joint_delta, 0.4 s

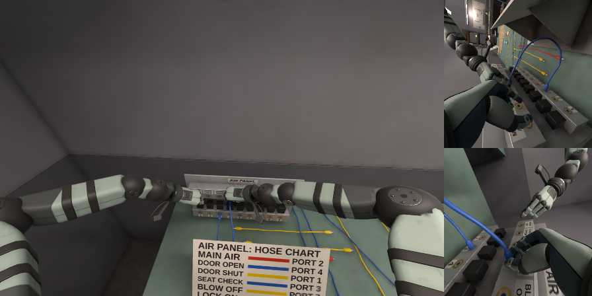R joints 106 26 51 99 2 0 -111, 544 18 1039, 45 19 -87, 0 98 21, 7, tips 14 25 106, 20 46 106, 5 45 103, -8 37 47. L joints 108 59 63 115 29 -3 -133, 507 159 1052, 50 0 -86, -1 100 0, 16, tips 12 -19 104, 13 -60 106, 5 -36 62, -9 -34 55. Torso joints 844. Base. Camera 143 9 1594, 81 9 -58, 11 -99 0

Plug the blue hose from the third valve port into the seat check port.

R497497499509499509501493t501525491i498490496m500494497r500500500 L501502500502500500499499t500499500i500500500m500500500r500500500 B500500500
